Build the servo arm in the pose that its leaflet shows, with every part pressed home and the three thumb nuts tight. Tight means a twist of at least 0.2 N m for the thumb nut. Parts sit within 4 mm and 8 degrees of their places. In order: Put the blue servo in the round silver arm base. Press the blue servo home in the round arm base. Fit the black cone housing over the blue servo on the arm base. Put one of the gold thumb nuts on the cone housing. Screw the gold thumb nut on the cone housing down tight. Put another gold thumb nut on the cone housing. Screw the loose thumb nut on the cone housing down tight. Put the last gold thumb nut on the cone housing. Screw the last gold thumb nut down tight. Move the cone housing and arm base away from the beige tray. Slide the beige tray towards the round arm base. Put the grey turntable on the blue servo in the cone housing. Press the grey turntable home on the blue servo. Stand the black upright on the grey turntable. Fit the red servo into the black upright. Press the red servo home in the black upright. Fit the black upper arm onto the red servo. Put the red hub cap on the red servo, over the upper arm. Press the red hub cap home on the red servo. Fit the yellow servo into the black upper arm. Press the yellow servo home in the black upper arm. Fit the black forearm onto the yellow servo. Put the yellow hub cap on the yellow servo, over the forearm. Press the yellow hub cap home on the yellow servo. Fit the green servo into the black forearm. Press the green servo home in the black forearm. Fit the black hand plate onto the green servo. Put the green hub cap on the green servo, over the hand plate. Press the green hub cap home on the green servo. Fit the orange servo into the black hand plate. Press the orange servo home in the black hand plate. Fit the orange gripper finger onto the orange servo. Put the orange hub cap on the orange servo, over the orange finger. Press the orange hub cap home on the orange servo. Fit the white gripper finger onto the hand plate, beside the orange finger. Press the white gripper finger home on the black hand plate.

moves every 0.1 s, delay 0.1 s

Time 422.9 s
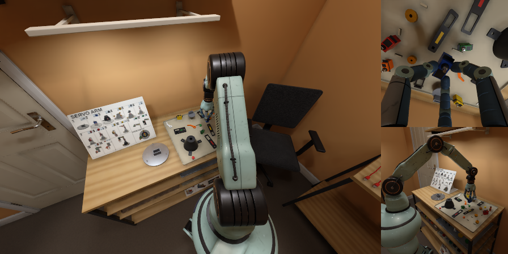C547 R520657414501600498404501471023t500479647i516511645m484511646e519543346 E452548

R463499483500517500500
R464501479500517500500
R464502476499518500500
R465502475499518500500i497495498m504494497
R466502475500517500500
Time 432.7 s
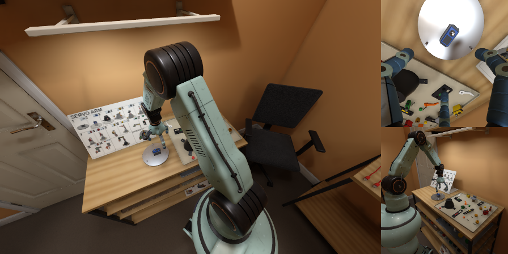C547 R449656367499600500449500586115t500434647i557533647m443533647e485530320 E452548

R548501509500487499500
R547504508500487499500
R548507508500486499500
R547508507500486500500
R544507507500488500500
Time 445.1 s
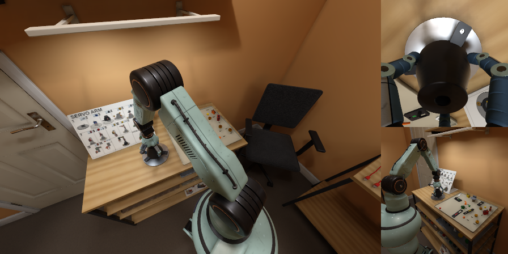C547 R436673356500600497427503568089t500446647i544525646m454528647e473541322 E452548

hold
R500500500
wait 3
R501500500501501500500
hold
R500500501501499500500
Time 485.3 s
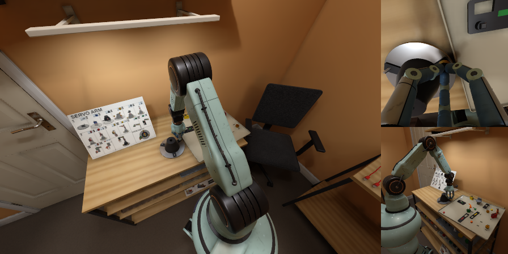C547 R474674384500600500591500459003t500491646i509504646m491505646e492541337 E452548

R500500500500509500500t500499501
R500497500500471500500i500501501
R500496500500454500500
R500497500500451500500
R500501500500449499500
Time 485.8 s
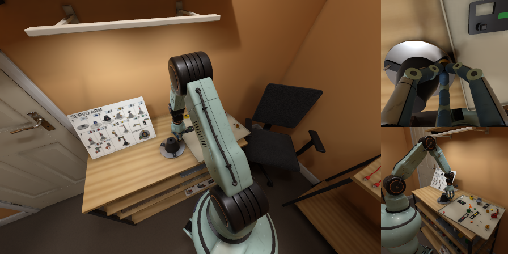C547 R474673383500600500598500482005t500489647i509506647m491505647e493540336 E452548

R500504500500457499500
R500506500500492500500
R500507500500530501500
R500507499500548501500
R500507499500552500500i500499500
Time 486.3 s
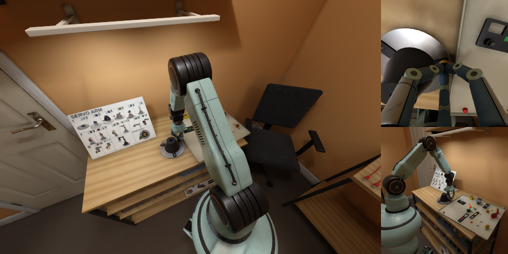C547 R474674384500600500600500497004t500490647i509505647m491505646e492541337 E452548

R500506500499552500500
R500504500499545500500
R500500500500509500500
R499497500500471500500
R499496499500454500500
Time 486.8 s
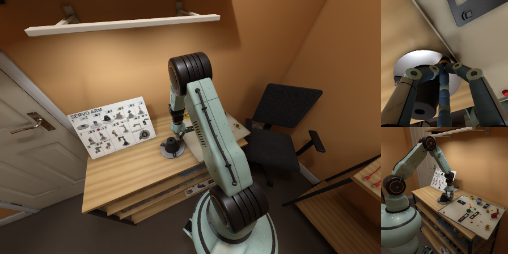C547 R474674383500600500585500447004t500490647i509505647m491505647e493540337 E452548

R500498500500449499500
R501501500500449499500
R500503500500456500500
R500506500500492500500
R500507500500530500500
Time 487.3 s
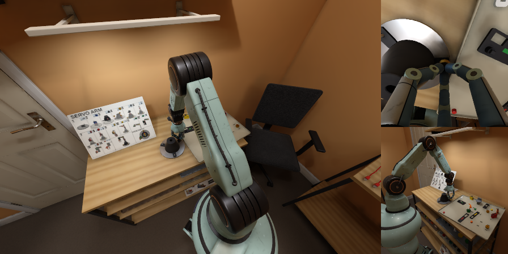C547 R474674383500600500597500526004t500490647i509505647m491505647e493540336 E452548

R500507500500548501500
R501507500500551501500i500501500
R500506500499552500500
R500504500499544500500
R500500500500509500500
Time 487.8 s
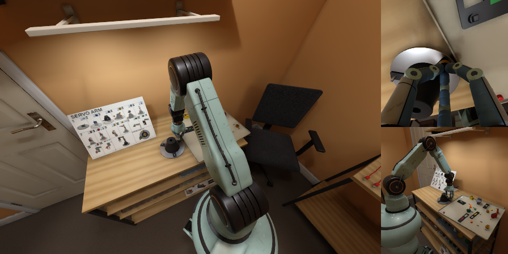C547 R474674384500600500583500444004t500491646i509505646m491505646e492541337 E452548

R500497500500471499500
R500496500500454499500
R500498500500450500500
R500501500500450500500
R500503500500457499500
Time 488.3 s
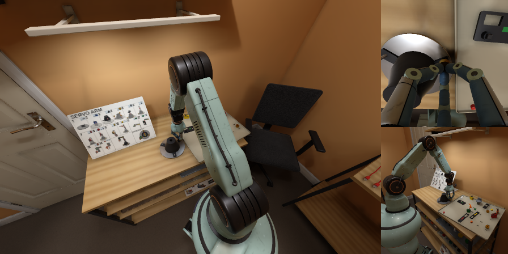C547 R474673383500600500600500502004t500490647i509506647m491505647e493540336 E452548

R500506500500493500500i500499500
R500507500500531501500
R501507500500547500500
R501507500500551500500
R500506500500552500500
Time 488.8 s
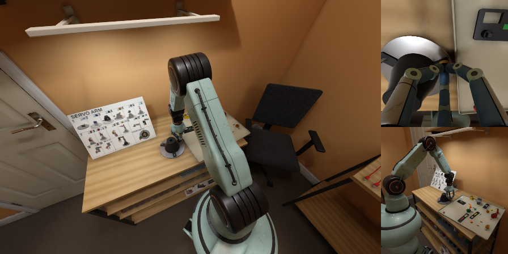C547 R474674384500600500598500478004t500490646i509505647m491505646e492541337 E452548

R500504500499545500500i499500500
R500500500499509500500
R500497499500472500500
R500496499500454500500
R500498500500450499500
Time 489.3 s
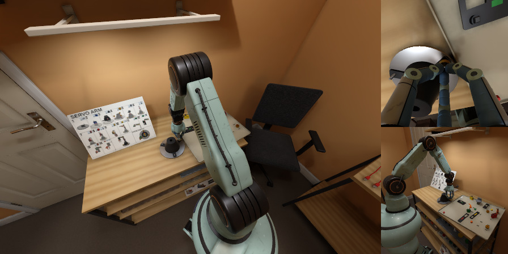C547 R474673383500600500593500464004t500490647i508505646m491505647e493540336 E452548

R500502501500450499500
R500505500500453500500
R500504500500471500500
hold
R501502499
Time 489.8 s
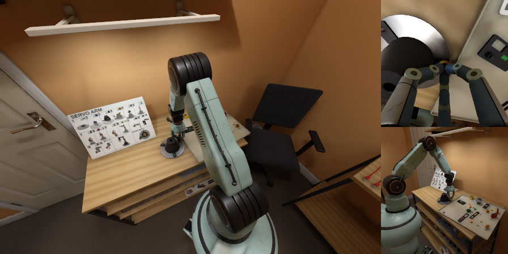C547 R474674384500600500593500536004t500490647i508505646m491505647e492541337 E452548

hold
R501502499500504500500
R501504499500522500500
R501506499499541500500
R501507500499549500500
